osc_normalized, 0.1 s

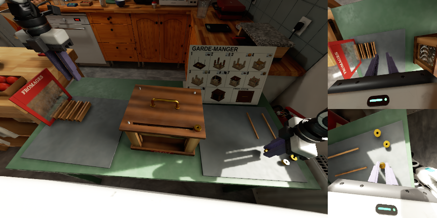R 354 -409 39, 0 1 -100, -92 38 0, 21. L 506 411 239, 0 0 -100, -1 -100 0, 27. Base. Head 6 53. Camera 144 7 550, 60 6 -80, 10 -99 0

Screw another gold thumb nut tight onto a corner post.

[0.003, 0.016, 0.065, 0.000, 0.000, 0.042, 0.77, 0.000, 0.000, 0.000, 0.000, 0.000, 0.000, 0.58, 0.000, 0.000, 0.000, 0.000, 0.000]
